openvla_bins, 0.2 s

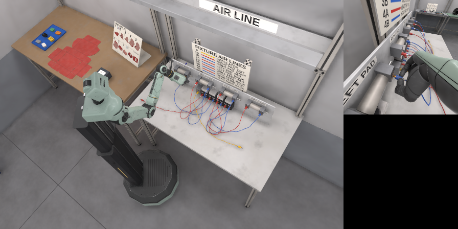R 106 -291 2180, 34 4 94, 78 54 -30, 0, tips 22 41 129, 24 67 131, 8 54 76, -13 52 67. Base. Camera 1925, -15 -49 -86

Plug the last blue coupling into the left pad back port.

129 127 128 128 128 128 0 128 128 128 128 128 128 128 128 128 128 128 128 128 128 128
